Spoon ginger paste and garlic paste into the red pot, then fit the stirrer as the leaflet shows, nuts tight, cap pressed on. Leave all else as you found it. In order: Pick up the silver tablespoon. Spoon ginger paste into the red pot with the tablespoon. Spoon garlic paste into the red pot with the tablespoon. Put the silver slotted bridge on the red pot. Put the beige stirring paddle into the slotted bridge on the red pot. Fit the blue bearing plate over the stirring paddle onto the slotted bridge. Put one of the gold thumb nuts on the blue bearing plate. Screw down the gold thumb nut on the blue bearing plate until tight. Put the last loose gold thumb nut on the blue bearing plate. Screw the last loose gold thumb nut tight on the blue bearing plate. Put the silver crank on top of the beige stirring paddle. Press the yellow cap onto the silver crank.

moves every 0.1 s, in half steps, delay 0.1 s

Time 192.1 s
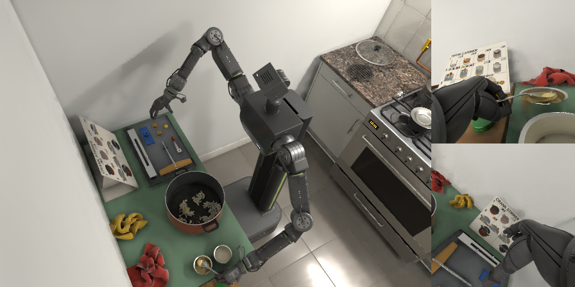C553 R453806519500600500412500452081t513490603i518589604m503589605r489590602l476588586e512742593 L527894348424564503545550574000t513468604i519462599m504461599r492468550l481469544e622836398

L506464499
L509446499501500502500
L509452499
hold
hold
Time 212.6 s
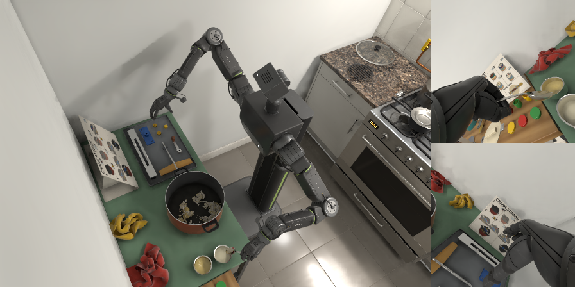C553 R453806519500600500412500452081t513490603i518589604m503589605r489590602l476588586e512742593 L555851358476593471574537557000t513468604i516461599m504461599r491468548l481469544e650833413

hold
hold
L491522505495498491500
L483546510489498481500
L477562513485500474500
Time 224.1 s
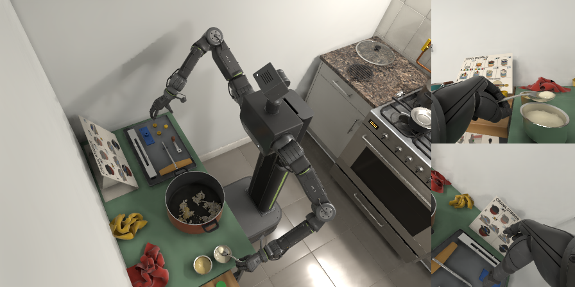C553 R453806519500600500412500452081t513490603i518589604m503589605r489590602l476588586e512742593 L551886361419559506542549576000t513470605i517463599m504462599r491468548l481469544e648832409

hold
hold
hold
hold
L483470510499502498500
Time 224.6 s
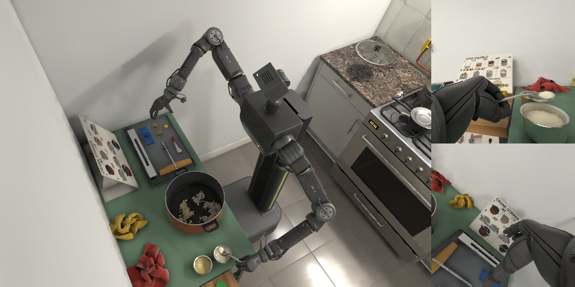C553 R453806519500600500412500452081t513490603i518589604m503589605r489590602l476588586e512742593 L551886361419559506542549576000t513470605i517463599m504462599r491468548l481469544e648832409

L463440519497506495500
L445416529494508494500
L440410532494508494500
L437412534494508494500i500503498
L438416536496510493500i500505496
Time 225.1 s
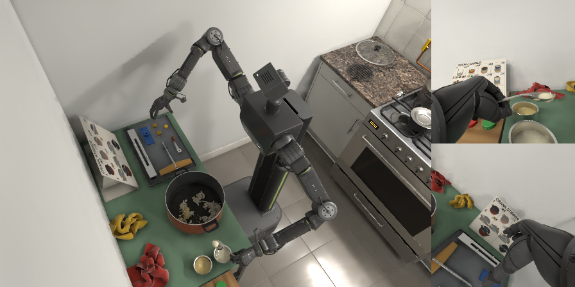C553 R453806519500600500412500452081t513490603i518589604m503589605r489590602l476588586e512742593 L542873366422562507546550573000t513470605i517463599m504462599r491468548l481469544e649832410

L436424541498510492500i499507495
L437434550500510488500i499507495
L436448565503510485500i500504498
L438458577503510482500i499505497e453542511
L440468585505510481500
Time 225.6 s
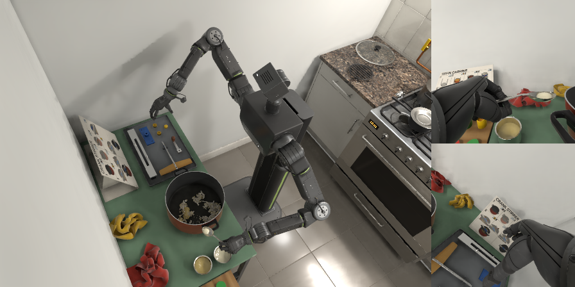C553 R453806519500600500412500452081t513490603i518589604m503589605r489590602l476588586e512742593 L528860376429569512556545570000t513469605i518463599m504462599r491468548l481469544e643839413

L445476585505510481500
L452482574506508483500
L461486561506506483500
L467490551508502482500i500505497
L471494546509498479500
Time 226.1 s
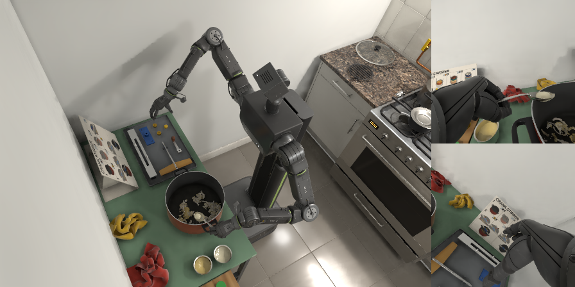C553 R453806519500600500412500452081t513490603i518589604m503589605r489590602l476588586e512742593 L518856392440577519565534568000t513469605i517462599m504462599r491468548l481469544e632847415

L475498544511496475500i499508496
L476500546515492473500i496509494
L475502549518490467500
L475502549520488463500e414504478
L474502547519486461500i499503497e416482454
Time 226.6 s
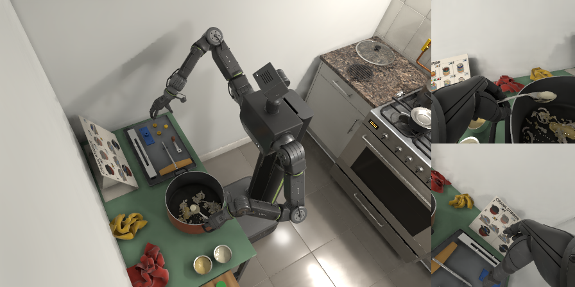C553 R453806519500600500412500452081t513490603i518589604m503589605r489590602l476588586e512742593 L512856402455586524566514573000t512469604i518464599m504462599r491468548l481469544e620851414

L476500546520486463500i499505496e431428399
L479502540519486464500i499507495e439376365
L486506529517486465500i500510493e440346359
L492510518517484465500i500511493e435346387
L494510517518484467500e431362420
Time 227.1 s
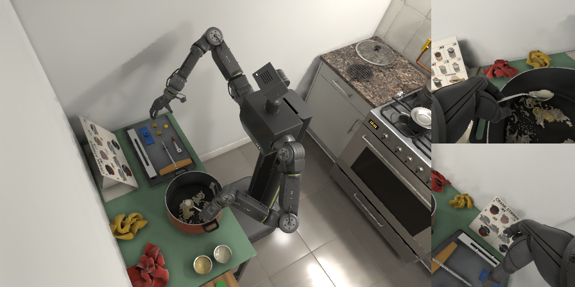C553 R453806519500600500412500452081t513490603i518589604m503589605r489590602l476588586e512742593 L507858412476592532559488580000t512469604i516463598m504462599r491468548l481469544e604836395

L490506519518484467500e425380449
L488504523518484467500i500503499e422396469
L485506527518486467500i500504498e419412484
L485506527518486467500i499506496e421426495
L484508528518486467500i499509494e424440504
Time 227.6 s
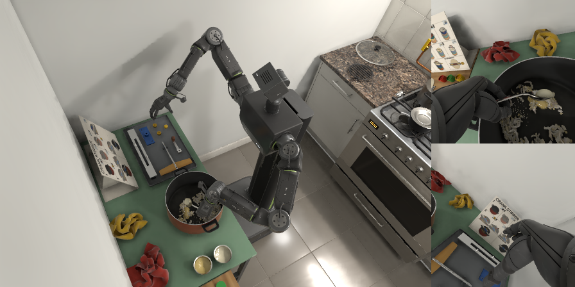C553 R453806519500600500412500452081t513490603i518589604m503589605r489590602l476588586e512742593 L505860418494591541544465583000t513468604i519463599m504461599r491468548l481469544e588811384

L485508527516486468500i496510493e426448512
L485508530516486468500i497511492e429454517
L485508530517486469500e430460522
L485508530517486469500e432464525
L485508530516486468500e432468530
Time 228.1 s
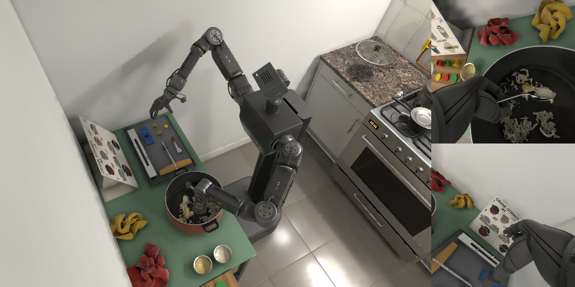C553 R453806519500600500412500452081t513490603i518589604m503589605r489590602l476588586e512742593 L502862424511585552524447581000t512469605i518464598m504462599r491468548l481469544e573800386

L486508529514486469500e434470533
L487508526514488471500e439474535
L490504519510492481500e458482527
L496500509506496490500
hold
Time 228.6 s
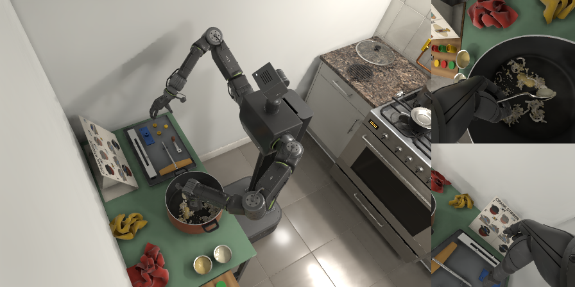C553 R453806520500600500412500452081t513490603i518589604m503589605r489590602l476588586e512742593 L500864430522576561505436577000t512469605i518464598m504462599r491468548l481469544e560794393

hold
hold
L503500501
hold
hold
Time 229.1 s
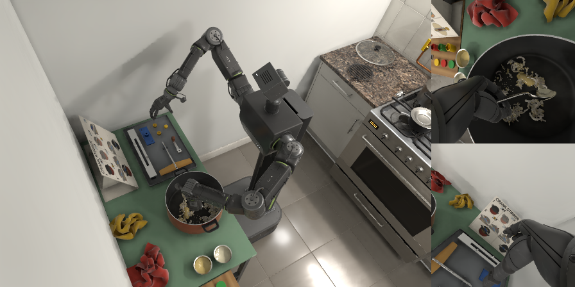C553 R453806520500600500412500452081t513490603i518589604m503589605r489590602l476588586e512742593 L500864430523575562504436577000t512469605i518464598m504462599r491468548l481469544e559794394

hold
hold
hold
hold
hold
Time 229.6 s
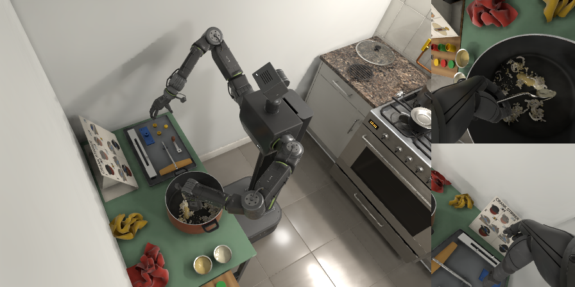C553 R453806520500600500412500452081t513490603i518589604m503589605r489590602l476588586e512742593 L500864430523575562504436577000t512469605i518464598m504462599r491468548l481469544e559794394

hold
hold
hold
hold
hold
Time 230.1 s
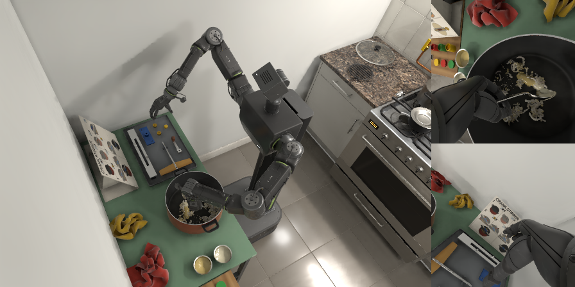C553 R453806520500600500412500452081t513490603i518589604m503589605r489590602l476588586e512742593 L500864430523575562504436577000t512469605i518464598m504462599r491468548l481469544e559794394

hold
hold
hold
hold
hold
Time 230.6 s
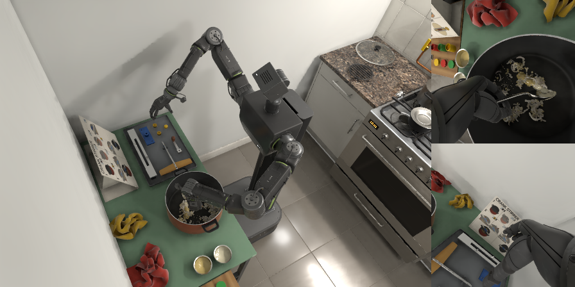C553 R453806520500600500412500452081t513490603i518589604m503589605r489590602l476588586e512742593 L500864430523575562504436577000t512469605i518464598m504462599r491468548l481469544e559794394

hold
hold
hold
hold
hold
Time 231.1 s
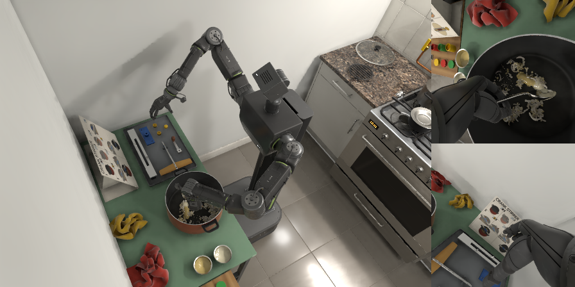C553 R453806520500600500412500452081t513490603i518589604m503589605r489590602l476588586e512742593 L500864430523575562504436577000t512469605i518464598m504462599r491468548l481469544e559794394

hold
hold
hold
hold
hold
